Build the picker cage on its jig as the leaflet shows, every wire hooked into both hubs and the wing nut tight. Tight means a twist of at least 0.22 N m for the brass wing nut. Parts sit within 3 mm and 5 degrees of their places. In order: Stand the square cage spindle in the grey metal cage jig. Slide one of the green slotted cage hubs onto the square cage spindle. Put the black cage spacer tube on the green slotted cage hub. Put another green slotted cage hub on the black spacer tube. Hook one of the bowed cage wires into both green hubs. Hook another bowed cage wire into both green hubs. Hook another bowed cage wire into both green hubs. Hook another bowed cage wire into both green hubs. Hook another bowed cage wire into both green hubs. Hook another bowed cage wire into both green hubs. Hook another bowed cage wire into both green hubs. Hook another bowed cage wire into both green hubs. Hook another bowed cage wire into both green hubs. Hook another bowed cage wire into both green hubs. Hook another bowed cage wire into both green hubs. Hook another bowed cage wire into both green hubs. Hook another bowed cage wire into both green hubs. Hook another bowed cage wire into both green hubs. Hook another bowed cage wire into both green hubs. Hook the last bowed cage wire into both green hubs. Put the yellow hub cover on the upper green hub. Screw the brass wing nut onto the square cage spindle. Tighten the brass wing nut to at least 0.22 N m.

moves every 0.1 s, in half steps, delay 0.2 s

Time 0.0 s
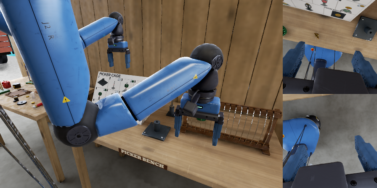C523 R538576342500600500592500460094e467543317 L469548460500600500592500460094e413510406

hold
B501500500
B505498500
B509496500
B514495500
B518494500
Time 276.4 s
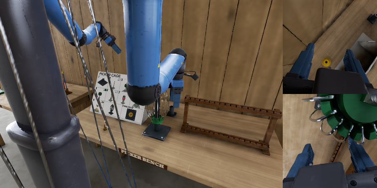C523 R539588424500600500494500600070e501540355 L458542552562578504508500400060e412509471

R501500507500490500500
hold
hold
hold
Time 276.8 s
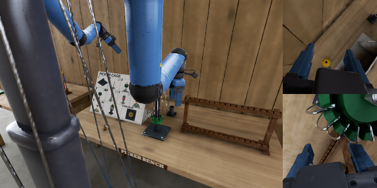C523 R541588427500600500481500598070e502540358 L458542552562578504508500400060e413509471

R494498500
R488498497
R486500497
R489500496500502500500
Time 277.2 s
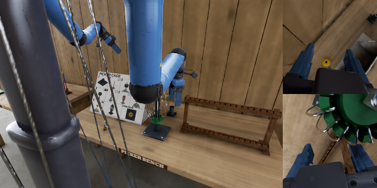C523 R540588427500600500481500598070e502540357 L458542552562578504507500400060e412509471

R491500494500506500500
R494500493500508500500
R498500495500510500500
R499498493500510500500
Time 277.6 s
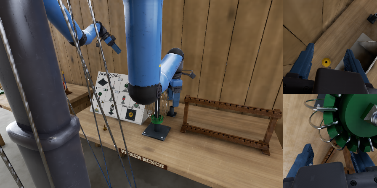C523 R537588426500600500484500599070e502540356 L458542552562578504507500400060e412509471

R497498492500510500500
R497500492500510500500
R498500495500510500500
R500500496500508500500
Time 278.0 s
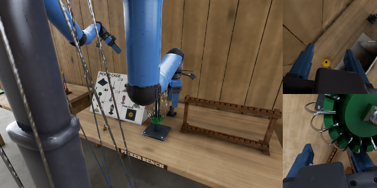C523 R537588425500600500492500600070e501540354 L458542552562578504507500400060e412509471

R505500498500500500500
R512500503500496500500
R515498506500494500500
R514498508500490500500
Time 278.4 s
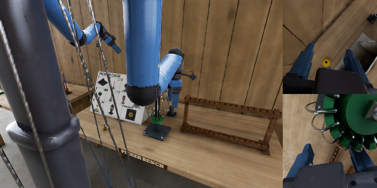C523 R537588424500600500495500600070e500540354 L458542552562578504507500400060e412509471

R509500510500484500500
R505500515500480500500
R503500520500474500500
R501500524500468500500
